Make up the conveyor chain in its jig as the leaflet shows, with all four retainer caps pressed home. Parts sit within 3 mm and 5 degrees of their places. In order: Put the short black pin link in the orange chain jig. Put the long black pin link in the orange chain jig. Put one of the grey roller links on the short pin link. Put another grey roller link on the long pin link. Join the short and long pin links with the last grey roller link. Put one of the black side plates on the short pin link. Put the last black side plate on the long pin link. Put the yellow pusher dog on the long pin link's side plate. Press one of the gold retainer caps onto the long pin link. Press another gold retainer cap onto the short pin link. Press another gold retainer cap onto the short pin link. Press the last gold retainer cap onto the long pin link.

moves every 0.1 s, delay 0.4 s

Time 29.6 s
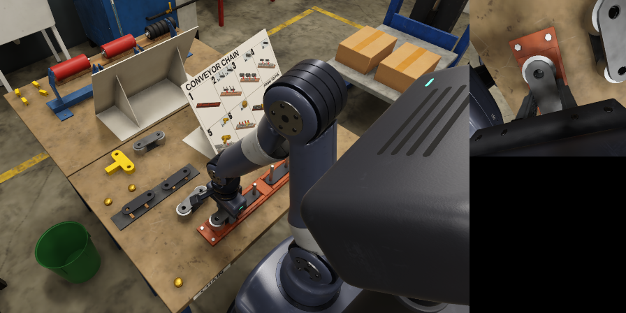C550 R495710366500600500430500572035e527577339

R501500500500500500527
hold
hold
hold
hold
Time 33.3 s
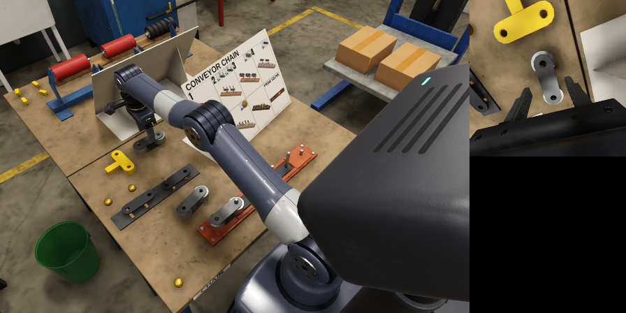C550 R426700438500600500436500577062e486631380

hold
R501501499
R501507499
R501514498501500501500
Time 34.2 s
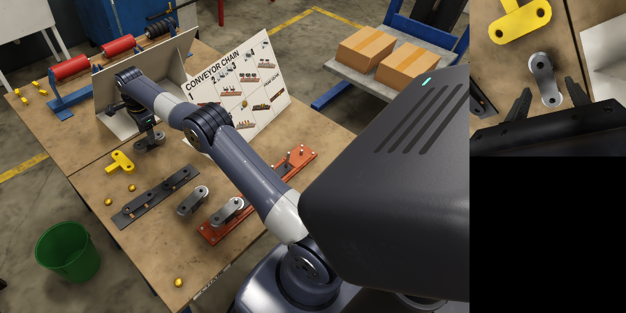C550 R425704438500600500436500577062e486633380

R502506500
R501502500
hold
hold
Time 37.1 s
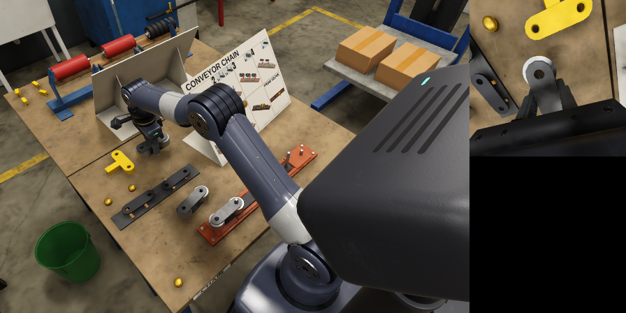C550 R435702422500600501436499577035e492613372

R552484487
R554485493499499500500
R557486496
R557487498500499500500
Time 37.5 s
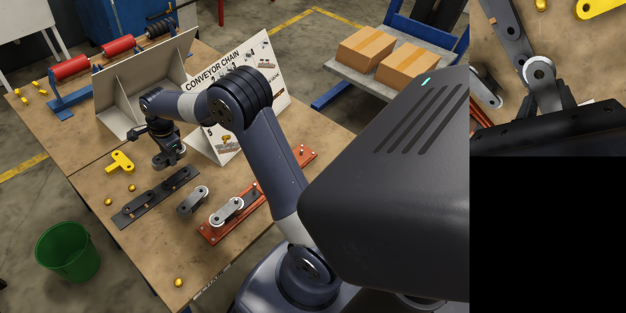C550 R452697408499600501435499576035e504595361

R556488499500499499500
R556487499
R556487499500499499500
R556487500
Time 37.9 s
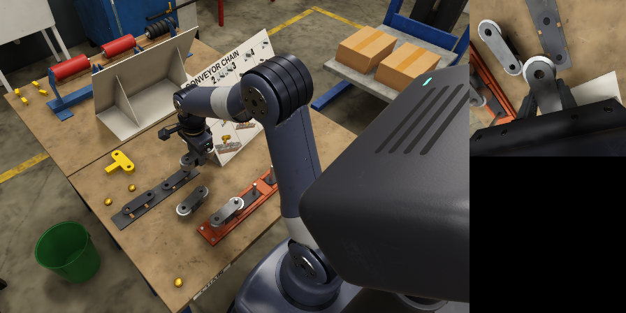C550 R472693405499600500434499575035e518584354

R555488503500499500500
R555490506
R554492510500499499500
R553495513
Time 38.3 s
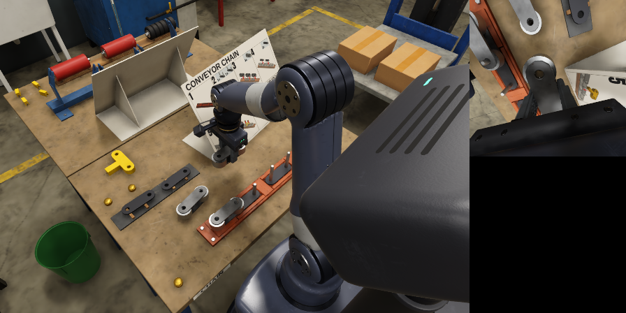C550 R499688405500600500433500574035e532579348

R553498517500499499500
R551500518
R544501517
R536501514500499500500
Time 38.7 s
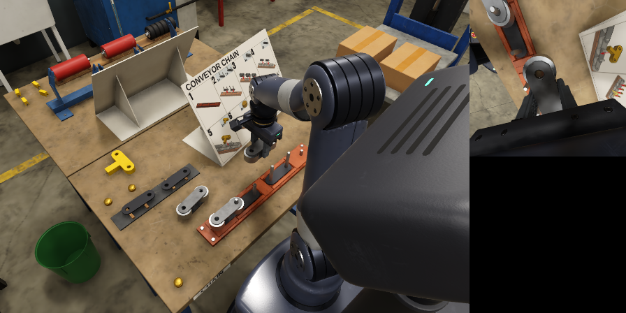C550 R520686407499600500432500573035e541576343

R528500512
R519498510
R512498506
R506497504
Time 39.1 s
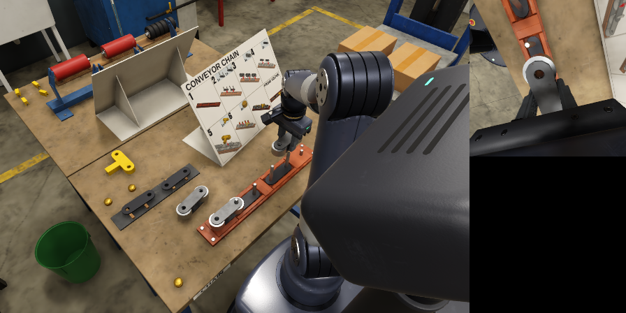C550 R540686414500600500431500573035e546577347

hold
R501497500
hold
hold
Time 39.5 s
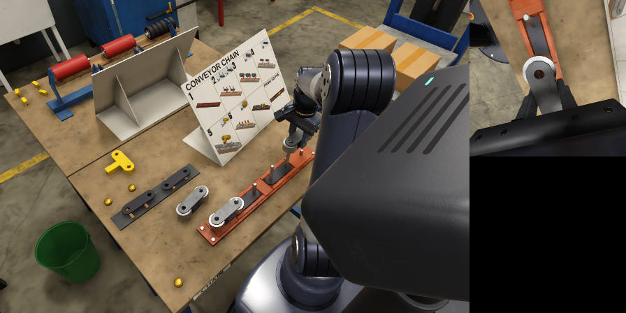C550 R550687419500600500430500572035e548578351

hold
hold
R499498499
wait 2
R500497500
hold
R500498500
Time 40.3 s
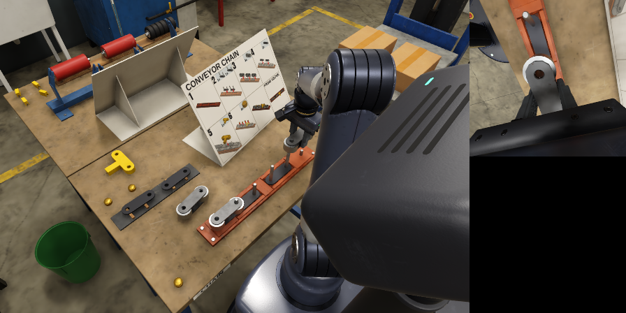C550 R550687419500600500431500572035e548578351

R500503499501500499500
R499509499
R499509499
R500506500
R500504500
R500504499
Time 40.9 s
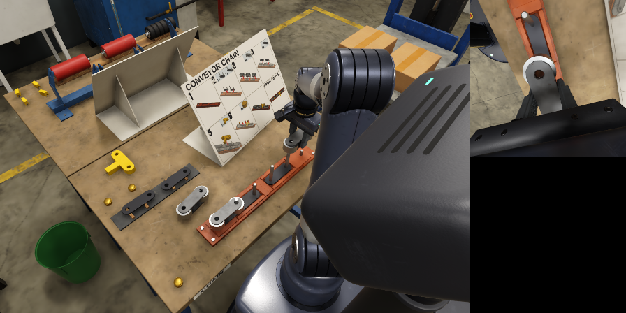C550 R550688419500600500431500572035e548578352

R501507500
R501510500
R501513500
R500513500
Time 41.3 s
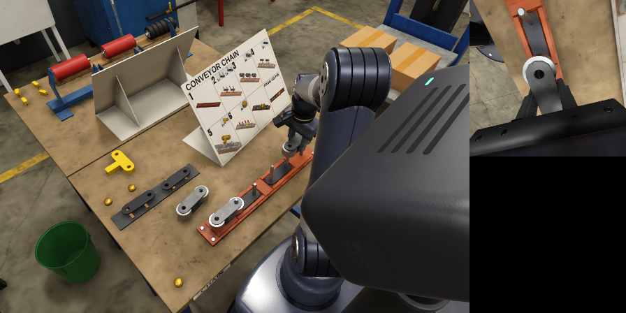C550 R549693419501600500431500572035e548579354

R500513500
R500511499
R500508499
R500505499
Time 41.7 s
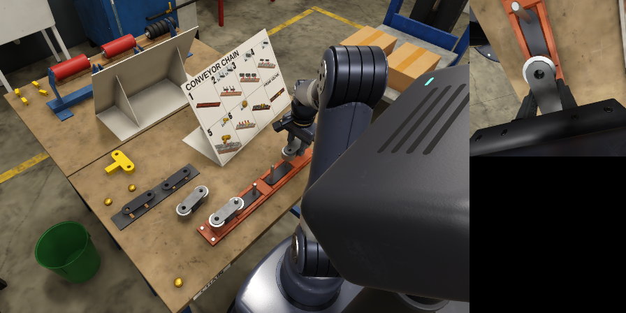C550 R550698419501600500430500572035e548581358

R500507499
R500509499
R500508500
R500504500
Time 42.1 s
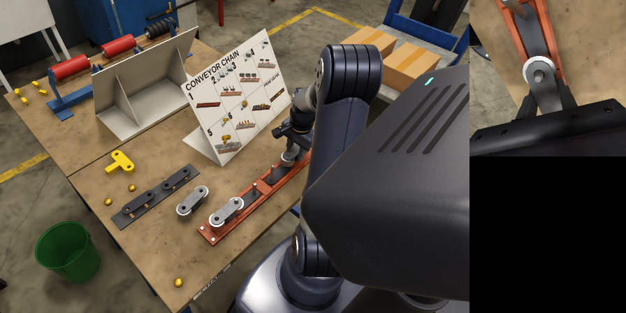C550 R550704419501600500431500572035e548583362

R501501500
R501500500
hold
hold
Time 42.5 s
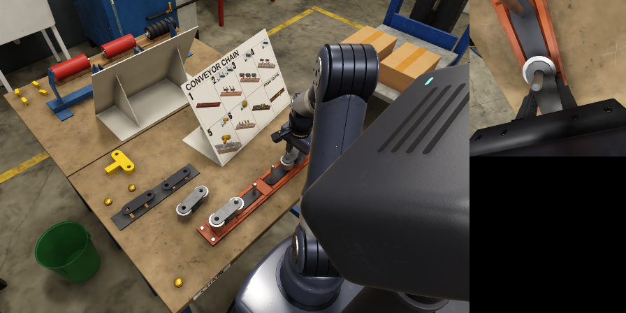C550 R550709419501600500431500572035e548584365

R500497500500500500500
hold
hold
hold
R500500500500500500527
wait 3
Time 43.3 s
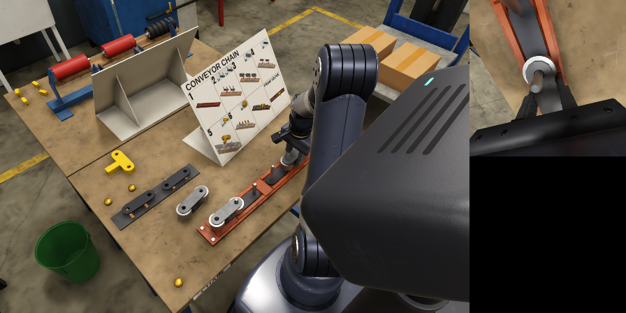C550 R550709419500600500431500572035e549585366

hold
hold
R500497499
R500489499
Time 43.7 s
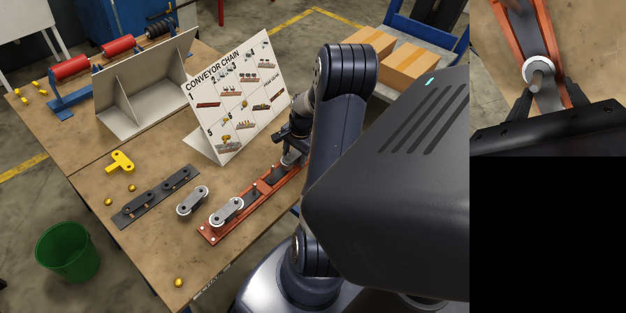C550 R550709419500600500431500572062e549585366

R501479499
R501467499
R498458498
R491454494500499500500
R480460489500498500500
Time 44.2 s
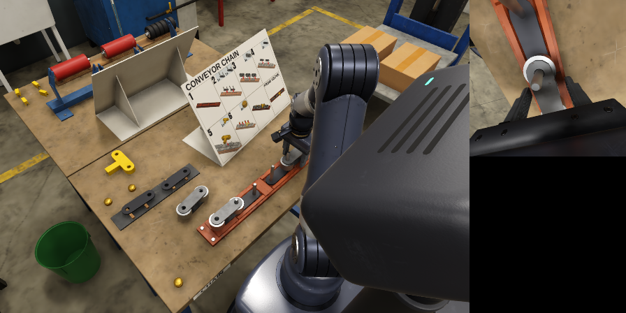C550 R550708419500600500431500572062e548584364

R466476482500498500500
R456493477499498500500
R451504476499497500500
R450509476
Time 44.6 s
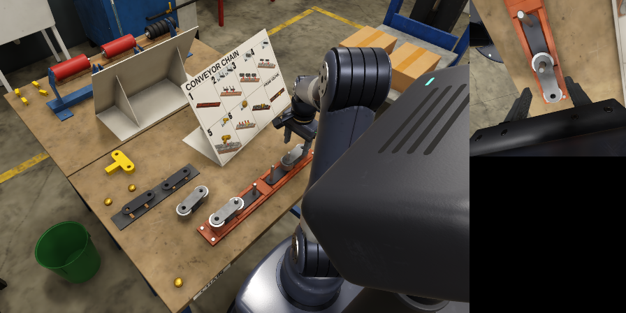C550 R549693418500600501431500572062e548578352

R451512478500498501500
R451513479500497501500
R450513478500497501500
R451513477499498500500
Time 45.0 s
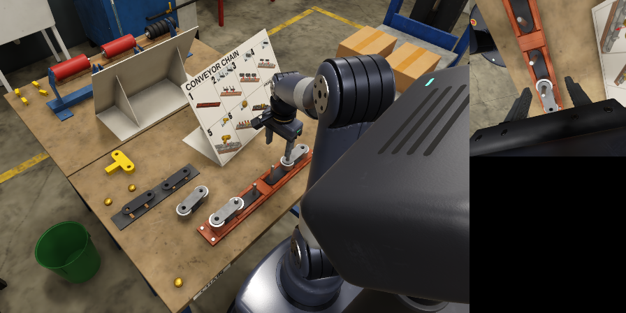C550 R531685409501600500428500569062e543576342

R452514475499498500500
R452514474500497501500
R452514473500497501500
R454512475500498501500
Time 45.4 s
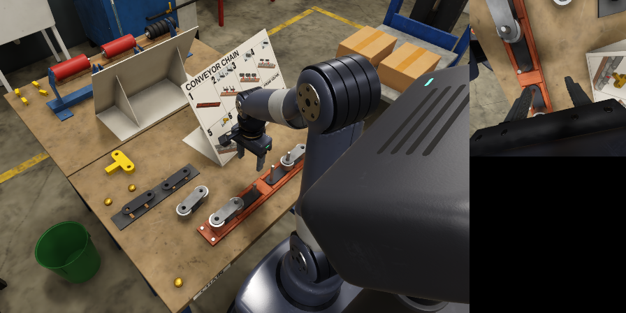C550 R510690399501600501425500566062e538576342

R457511479499498501500
R463509483499498501500
R472507488
R480504491500499501500
